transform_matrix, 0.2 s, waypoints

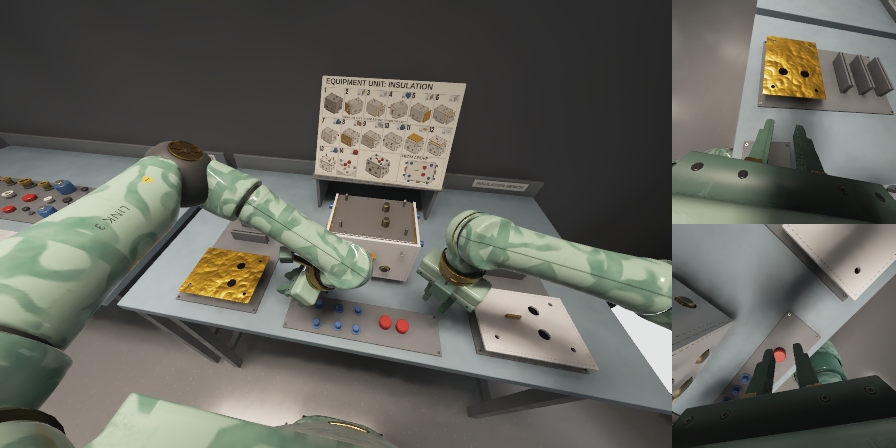R 384 -158 111, 1 0 -100, -61 -79 -1, 26. L 373 177 101, 12 70 -70, 99 -17 0, 28. Base. Camera 128 14 573, 69 12 -71, 18 -98 0
right matrix: 0.793 -0.609 0.013 0.384 -0.609 -0.793 0.000 -0.158 0.011 -0.008 -1.000 0.111; gripper: 0.026
left matrix: 0.119 0.986 0.119 0.373 0.691 -0.168 0.703 0.177 0.713 -0.002 -0.701 0.101; gripper: 0.028
base: 0.000 0.000 0.000

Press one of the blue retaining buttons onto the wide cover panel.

right matrix: 0.580 -0.814 0.003 0.393 -0.814 -0.580 -0.004 -0.224 0.005 0.000 -1.000 0.104
left matrix: 0.118 0.986 0.119 0.377 0.697 -0.168 0.697 0.126 0.707 0.001 -0.707 0.072
